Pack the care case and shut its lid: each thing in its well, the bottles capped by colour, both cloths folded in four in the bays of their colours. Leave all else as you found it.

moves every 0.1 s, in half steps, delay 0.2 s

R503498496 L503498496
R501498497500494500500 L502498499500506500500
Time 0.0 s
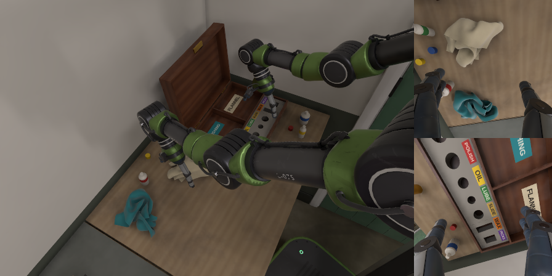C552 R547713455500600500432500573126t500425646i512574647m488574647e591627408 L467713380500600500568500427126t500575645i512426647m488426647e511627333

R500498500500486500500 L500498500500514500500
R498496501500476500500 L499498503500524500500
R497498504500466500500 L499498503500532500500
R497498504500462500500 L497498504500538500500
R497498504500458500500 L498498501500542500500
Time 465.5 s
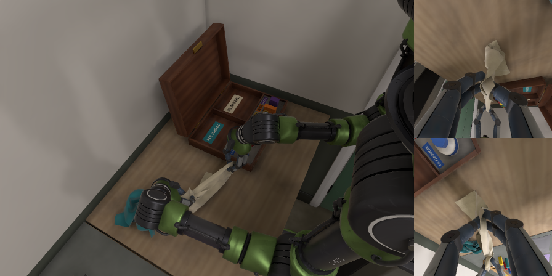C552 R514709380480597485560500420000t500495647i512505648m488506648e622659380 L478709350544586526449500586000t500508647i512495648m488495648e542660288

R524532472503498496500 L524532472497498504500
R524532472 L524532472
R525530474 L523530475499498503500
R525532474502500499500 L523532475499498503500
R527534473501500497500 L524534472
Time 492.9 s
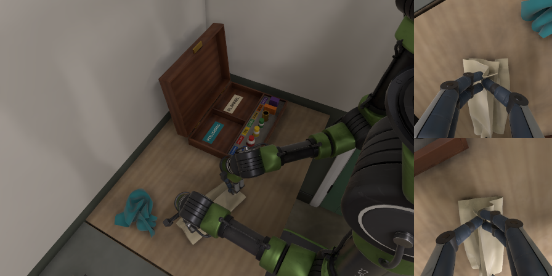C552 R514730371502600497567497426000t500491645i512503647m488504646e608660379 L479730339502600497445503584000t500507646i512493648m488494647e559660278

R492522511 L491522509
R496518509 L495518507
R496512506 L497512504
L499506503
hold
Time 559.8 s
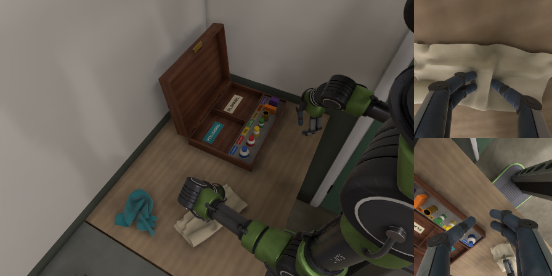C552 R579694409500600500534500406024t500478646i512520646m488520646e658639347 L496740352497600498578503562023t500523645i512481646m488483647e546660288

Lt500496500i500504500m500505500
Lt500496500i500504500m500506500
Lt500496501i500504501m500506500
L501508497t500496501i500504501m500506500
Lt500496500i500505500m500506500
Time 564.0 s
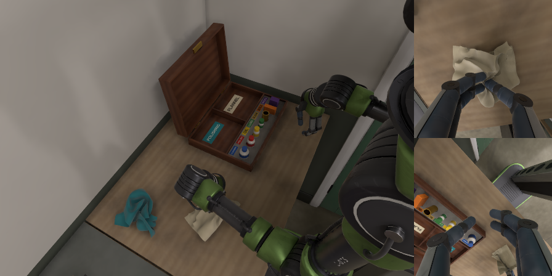C552 R579694409500600500534500406024t500478646i512520646m488520646e658639347 L496724351497600498578504562000t500512645i512497646m488497647e549660286

L499456503500494500500
L496458504500494500500
L495458507502492499500
L493462513501490497500
L492466515501488497500
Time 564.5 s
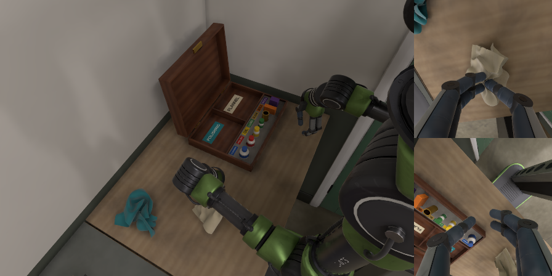C552 R579694409500600500534500406024t500478646i512520646m488520646e658639347 L496715352497600497575504566000t500512645i512497646m488497647e549660286

L491470518500488500500
L487472520502486499500
L485474523502484499500
L484474526502482499500
L482476527502482499500
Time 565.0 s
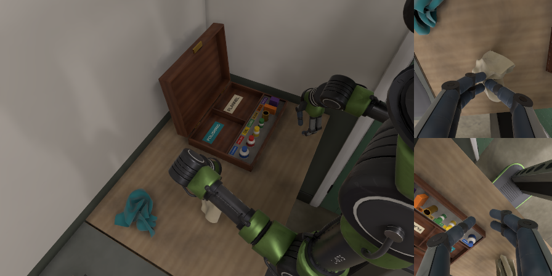C552 R579694409500600500534500406024t500478646i512520646m488520646e658639347 L494708355498600498569503572000t500512645i512497646m488497647e547660288

L482476527502482499500
L482476527502482499500
L485476528502482499500
L484478526502484499500
L487482522502486499500
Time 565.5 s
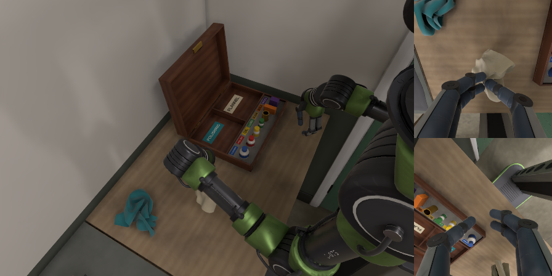C552 R579694409500600500534500406024t500478646i512520646m488520646e658639347 L490702361499600499559501581000t500512645i512497646m488497647e543659291

L488486517502490499500
L493488513502492499500
hold
hold
hold
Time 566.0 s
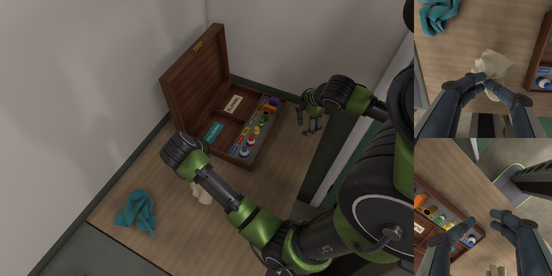C552 R579694410500600500534500406024t500478646i512520646m488520646e658639347 L487699366500600500551500586000t500512645i512497646m488497647e540659294

hold
hold
hold
hold
hold
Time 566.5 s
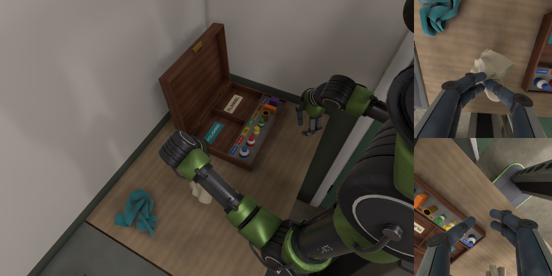C552 R579694409500600500534500406024t500478646i512520646m488520646e658639347 L487698367500600500550500587000t500512645i512497646m488497647e540659294

hold
hold
hold
hold
L498490501
L495482503
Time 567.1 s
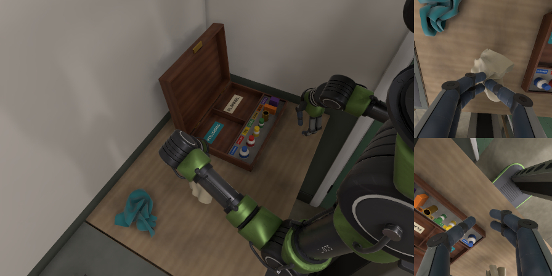C552 R579694409500600500534500406024t500478646i512520646m488520646e658639347 L487698367500600500550500587000t500512645i512497646m488497647e540659294

L493474504
L495474503
L496482502
hold
hold
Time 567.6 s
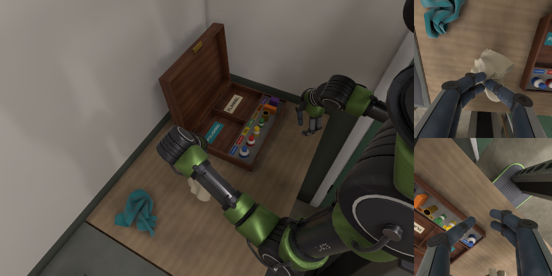C552 R579694409500600500534500406024t500478646i512520646m488520646e658639347 L485694367500600500550500587000t500512645i512497646m488497647e538658296

hold
hold
B502495500
B506483500
B511469500
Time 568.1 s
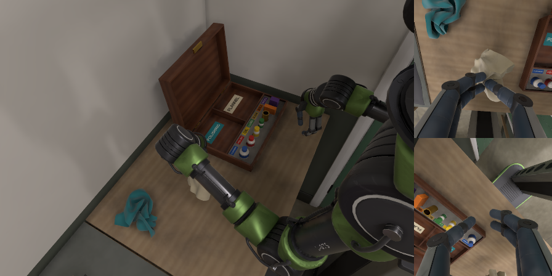C552 R579694410500600500534500406024t500478646i512520646m488520646e658639347 L485694368500600500550500587000t500512645i512497646m488497647e538658296

L504500512498500501500 B515458501
B518449501
B519444500
B519443500
B519446501
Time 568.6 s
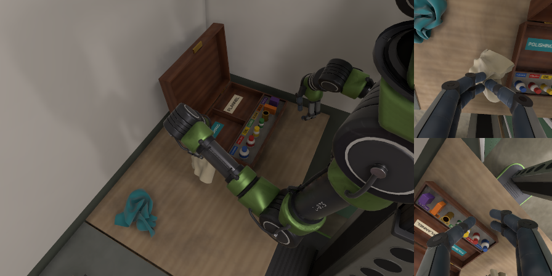C552 R582694430500600500535500406024t500478646i512520646m488520646e661639364 L489694389500600500550500587000t500512645i512497646m488497647e541658314

L500498491 B517453501
B513463500
B508475500
hold
hold
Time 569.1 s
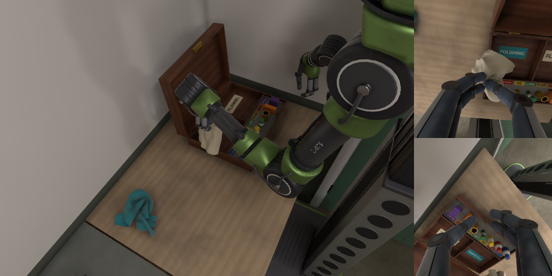C552 R587694457500600500535500406024t500478646i512520646m488520646e667638393 L494694415500600499550500587000t500512645i512497646m488497647e547658341

hold
hold
hold
hold
hold
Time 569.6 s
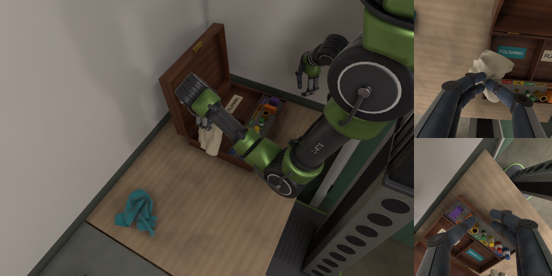C552 R588693457500600501535501406024t500478646i512520646m488520646e668638396 L494694414500600500550500587000t500512645i512497646m488497647e547658344

hold
hold
hold
hold
hold
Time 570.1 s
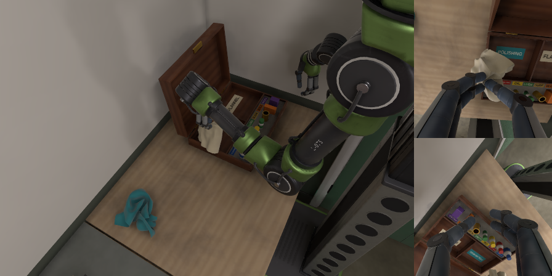C552 R588694458500600500535500406024t500478646i512520646m488520646e667639396 L494694416500600500550500587000t500512645i512497646m488497647e547658344

hold
hold
hold
L509498513
L516498528
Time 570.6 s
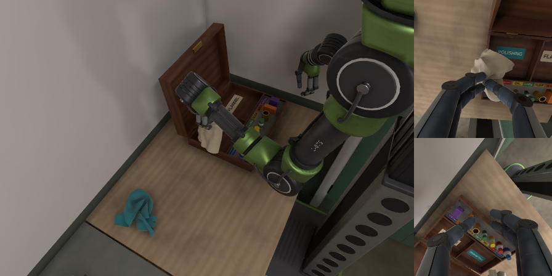C552 R588694458500600500535500406024t500478646i512520646m488520646e667639396 L494694416500600500550500587000t500512645i512497646m488497647e547658344

L526500547
L531500558
L536498567
L537498569
L538498566
